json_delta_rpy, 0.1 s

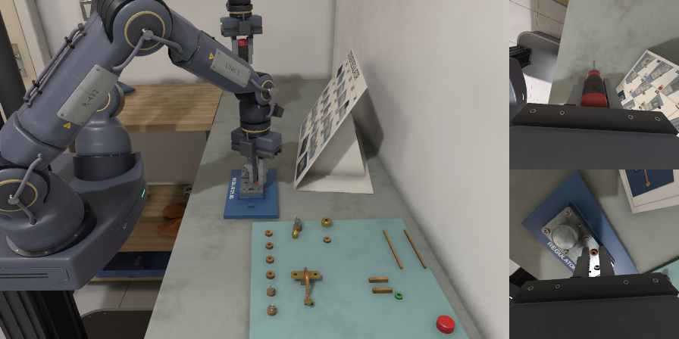R 470 46 894, 0 0 -100, 86 -51 0, 15. L 429 386 1101, 1 0 -100, 96 28 1, 29. Base. Camera 498 -761 1350, -4 88 -47, 100 2 -4

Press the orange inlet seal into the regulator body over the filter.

{"right": {"grip": 0.25}, "left": {"grip": 0.01}}
